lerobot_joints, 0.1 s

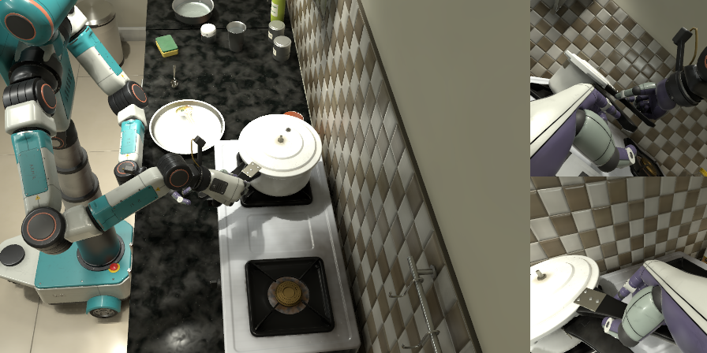R joints 19 70 -11 113 55 -52 84, 556 -351 286, 41 57 -71, 80 -60 -2, 11, tips 16 21 122, 16 62 122, 7 33 70, -8 29 64, -16 32 55. L joints 38 -17 -86 77 -62 -70 165, 432 -355 250, 57 -82 0, -79 -55 -26, 28, tips 15 -15 122, 15 -80 123, 6 -36 87, -9 -31 78, -18 -32 70. Torso joints 479. Camera 469 -1249 1451, 10 61 -78, 99 -10 5
{"right_j1.pos": 18.9, "right_j2.pos": 70.0, "right_j3.pos": -11.5, "right_j4.pos": 112.9, "right_j5.pos": 54.6, "right_j6.pos": -51.8, "right_j7.pos": 83.7, "right_grip.pos": 12, "right_thumb_x.pos": 16.3, "right_thumb_y.pos": 21.3, "right_thumb_z.pos": 121.8, "right_index_x.pos": 15.8, "right_index_y.pos": 61.6, "right_index_z.pos": 122.1, "right_middle_x.pos": 7.1, "right_middle_y.pos": 32.6, "right_middle_z.pos": 70.1, "right_ring_x.pos": -8.2, "right_ring_y.pos": 29.2, "right_ring_z.pos": 64.4, "right_little_x.pos": -15.8, "right_little_y.pos": 31.7, "right_little_z.pos": 55.1, "left_j1.pos": 38.3, "left_j2.pos": -17.3, "left_j3.pos": -86.1, "left_j4.pos": 77.0, "left_j5.pos": -61.8, "left_j6.pos": -69.7, "left_j7.pos": 164.9, "left_grip.pos": 30, "left_thumb_x.pos": 15.1, "left_thumb_y.pos": -15.1, "left_thumb_z.pos": 121.9, "left_index_x.pos": 15.1, "left_index_y.pos": -80.0, "left_index_z.pos": 123.1, "left_middle_x.pos": 6.1, "left_middle_y.pos": -36.4, "left_middle_z.pos": 87.4, "left_ring_x.pos": -8.6, "left_ring_y.pos": -30.9, "left_ring_z.pos": 78.4, "left_little_x.pos": -18.2, "left_little_y.pos": -32.1, "left_little_z.pos": 70.4, "t1.pos": 479.2}

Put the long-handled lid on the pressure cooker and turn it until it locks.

{"right_j1.pos": 16.0, "right_j2.pos": 69.7, "right_j3.pos": -9.4, "right_j4.pos": 118.0, "right_j5.pos": 47.6, "right_j6.pos": -55.3, "right_j7.pos": 93.5, "right_grip.pos": 0, "right_thumb_x.pos": 18.3, "right_thumb_y.pos": 58.1, "right_thumb_z.pos": 104.9, "right_index_x.pos": 21.9, "right_index_y.pos": 30.1, "right_index_z.pos": 109.0, "right_middle_x.pos": 7.1, "right_middle_y.pos": 32.7, "right_middle_z.pos": 70.1, "right_ring_x.pos": -7.8, "right_ring_y.pos": 28.6, "right_ring_z.pos": 63.6, "right_little_x.pos": -16.3, "right_little_y.pos": 30.8, "right_little_z.pos": 56.3, "left_j1.pos": 38.4, "left_j2.pos": -17.6, "left_j3.pos": -86.1, "left_j4.pos": 76.5, "left_j5.pos": -61.8, "left_j6.pos": -69.6, "left_j7.pos": 165.0, "left_grip.pos": 30, "left_thumb_x.pos": 15.1, "left_thumb_y.pos": -15.1, "left_thumb_z.pos": 121.8, "left_index_x.pos": 14.6, "left_index_y.pos": -80.2, "left_index_z.pos": 123.0, "left_middle_x.pos": 6.1, "left_middle_y.pos": -37.1, "left_middle_z.pos": 86.9, "left_ring_x.pos": -8.7, "left_ring_y.pos": -30.6, "left_ring_z.pos": 78.0, "left_little_x.pos": -17.5, "left_little_y.pos": -32.3, "left_little_z.pos": 70.7, "t1.pos": 479.3}
